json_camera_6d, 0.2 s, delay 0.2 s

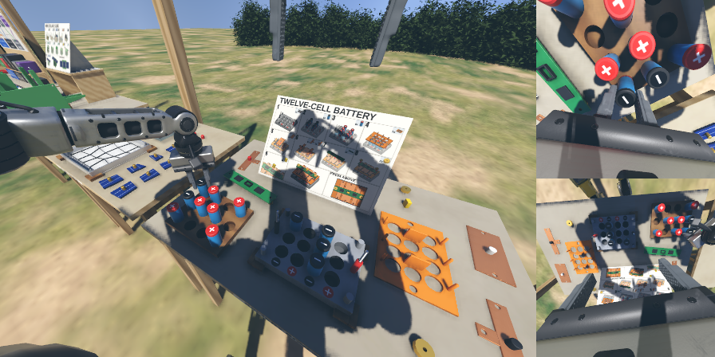R 70 -158 223, 0 76 65, -93 -24 27, 110. L -213 16 574, 0 76 65, -97 16 -19, 32. Base. Head 12 41. Camera 460, 0 -76 -65
{"right": {"position": [0.070, -0.158, 0.223], "rotation": [-0.359, 0.608, -0.708, -0.933, -0.236, 0.271], "gripper": 0.110}, "left": {"position": [-0.213, 0.016, 0.574], "rotation": [0.248, 0.632, -0.734, -0.969, 0.162, -0.188], "gripper": 0.032}, "base": [0.000, 0.000, 0.000], "head": [0.207, 0.712]}

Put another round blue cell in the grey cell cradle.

{"right": {"position": [0.070, -0.158, 0.222], "rotation": [-0.359, 0.609, -0.707, -0.933, -0.236, 0.271], "gripper": 0.110}, "left": {"position": [-0.202, -0.029, 0.510], "rotation": [0.249, 0.633, -0.733, -0.969, 0.163, -0.188], "gripper": 0.021}, "base": [0.000, 0.000, 0.000], "head": [0.207, 0.712]}
